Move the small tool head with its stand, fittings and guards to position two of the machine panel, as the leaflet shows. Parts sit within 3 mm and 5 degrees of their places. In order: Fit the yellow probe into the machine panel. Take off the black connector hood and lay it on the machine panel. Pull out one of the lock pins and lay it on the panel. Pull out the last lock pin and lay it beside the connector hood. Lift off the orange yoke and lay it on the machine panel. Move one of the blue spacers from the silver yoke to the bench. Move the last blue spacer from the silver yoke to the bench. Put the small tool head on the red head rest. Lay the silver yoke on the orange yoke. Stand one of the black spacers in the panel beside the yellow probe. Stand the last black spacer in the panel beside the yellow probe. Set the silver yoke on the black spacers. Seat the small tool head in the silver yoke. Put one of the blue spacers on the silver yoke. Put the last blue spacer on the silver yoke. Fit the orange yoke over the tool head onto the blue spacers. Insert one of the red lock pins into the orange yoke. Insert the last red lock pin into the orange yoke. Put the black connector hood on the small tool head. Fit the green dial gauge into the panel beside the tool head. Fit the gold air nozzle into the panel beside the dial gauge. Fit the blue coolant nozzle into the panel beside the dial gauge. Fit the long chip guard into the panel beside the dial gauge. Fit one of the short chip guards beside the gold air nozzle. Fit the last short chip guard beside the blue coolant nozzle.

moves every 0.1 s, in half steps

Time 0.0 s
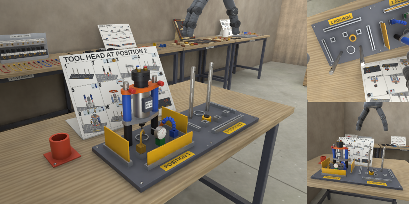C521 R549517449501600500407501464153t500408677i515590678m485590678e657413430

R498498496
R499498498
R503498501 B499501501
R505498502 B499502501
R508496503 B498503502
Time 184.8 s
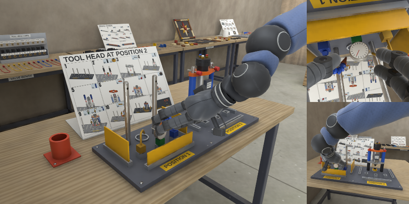C521 R512580403438565545427475436057t500460677i515539678m485539678e652483433

R481522506t500505500i500495500m500495500
R475528509499500498500t500505500i500496500m500496500
R480524509t500504501i500496501m500496501
R486512504t500501500i500500501m500500501
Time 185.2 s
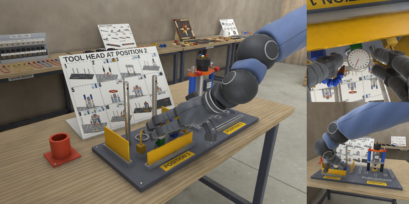C521 R508586405439566544427475436047t500466677i515535678m485535678e648487433

Rt500505499i500496500m500496500
Rt500501500i500497500m500497500
R500498496t500503499i500497499m500497499
Rt500503501i500496500m500496500
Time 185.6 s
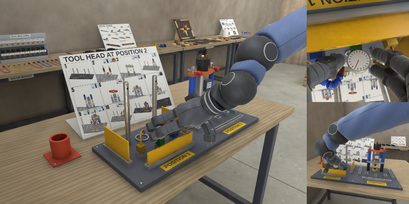C521 R508586405439566544427475436041t500468676i515532678m485532678e648487433

Rt500511500i500488500m500488500
R497498499
Rt500502499i500498499m500498499
Rt500505498i500499498m500497498
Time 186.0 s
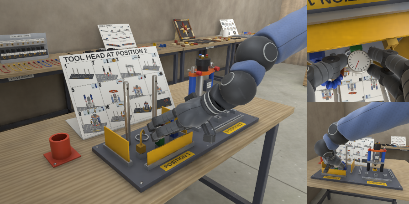C521 R508586405439566544427475436031t500473677i515526678m485527678e648487433

Rt500509496i500496497m500494497
Rt500506498i500497499m500496499
Rt500506499i500496500m500495499
hold
Rt500506498i500496499
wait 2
R501490497501502502500
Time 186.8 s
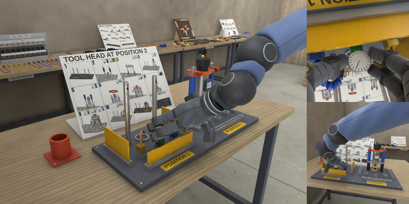C521 R508586405439566544427475436030t500474676i515526678m485527678e648488433

R503480497503504503500
R503466497
R501456497
R506452495e505464502
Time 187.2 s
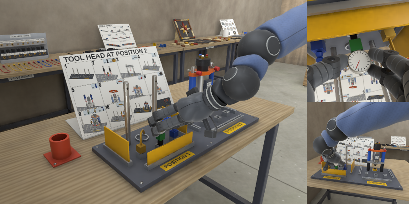C521 R508581405439564546427475437030t500474676i515526678m485527678e648485433

R520456491t500507498i500495499m500493498e517464499
R548456494t500508498i500494499m500492498e553464491
R572456498t500509498
R586460516t500509497
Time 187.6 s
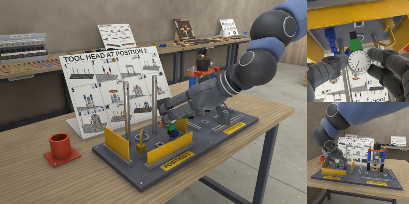C521 R518572405439564546426475437030t500474676i515525678m485527678e658478432

R591468531i500494498e651492456
R593476550e661486443
R588488564e657492434
R582500575e647508427
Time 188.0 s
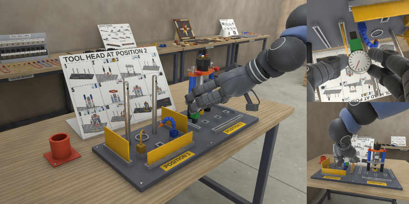C521 R537568414439564546426475437029t500474676i515525678m485527678e688475422

R580508589e635514424
R577518599e617516428
R574526605e595512438
R566530602
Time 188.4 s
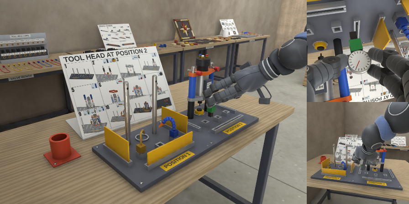C521 R553572435439565546426475437029t500474676i515525678m485527678e711477408

R556532595
R545530581
R532524560
R519516537
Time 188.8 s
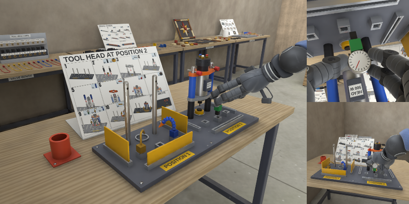C521 R563579453439565546427475437029t500474676i515525678m485527678e718480402

R509506516
hold
hold
hold
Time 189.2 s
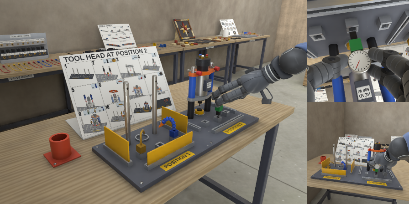C521 R564580455439565546426475437029t500474676i515525678m485527678e718480402

R498504496500498500500
R498510496499494498500e499496503
R498516496
R499516498
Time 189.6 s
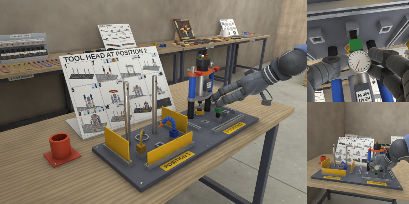C521 R564582455438565544428475435029t500474676i515525678m485527678e717480402

R500522496
R499518498
R499512498
hold
